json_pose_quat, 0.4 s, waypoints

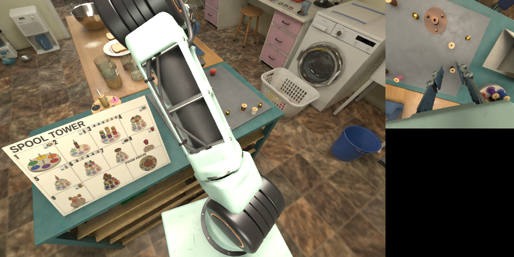R 559 -30 167, -1 0 -100, -74 67 1, 40. Base. Head -18 54. Camera -11 113 697, 56 -18 -81, -30 -95 0
{"arm": {"position": [0.559, -0.030, 0.167], "rotation": [0.004, 0.406, -0.914, -0.003], "gripper": 0.040}, "base": [0.000, 0.000, 0.000], "head": [-0.306, 0.949]}

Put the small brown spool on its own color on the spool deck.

{"arm": {"position": [0.529, -0.171, 0.132], "rotation": [0.003, 0.488, -0.873, -0.001]}}
